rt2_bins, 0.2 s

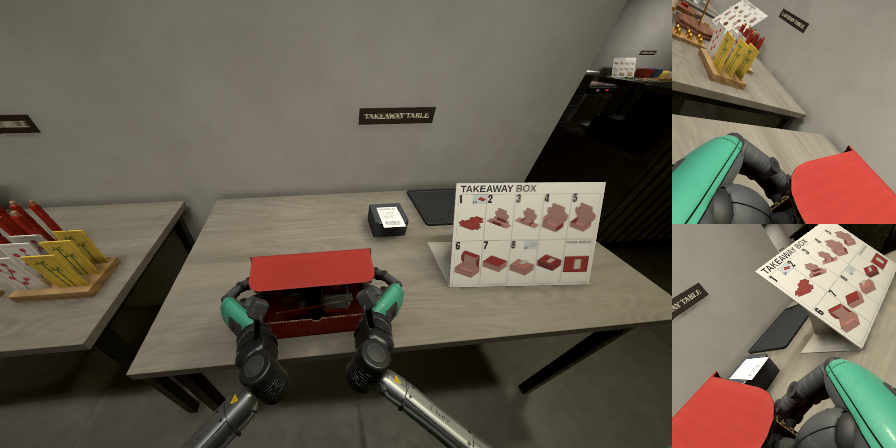R 469 -119 918, 91 26 -32, 27 -96 0, 2, tips 15 37 124, 23 54 126, 7 53 126, -10 43 56, -22 41 51. L 465 139 919, 92 -22 -32, -24 -97 -1, 2, tips 16 -38 124, 23 -55 126, 7 -54 125, -10 -43 56, -22 -42 51. Base. Head -5 35. Camera 119 -8 1365, 77 -7 -63, -9 -100 1

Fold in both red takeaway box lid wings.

0 126 127 129 128 128 128 253 128 128 128 128 129 128 129 129 128 128 128 128 128 128 128 127 128 128 128 128 128 250 128 128 128 128 127 128 128 128 128 128 128 128 128 128 128 128 128 128 128 128
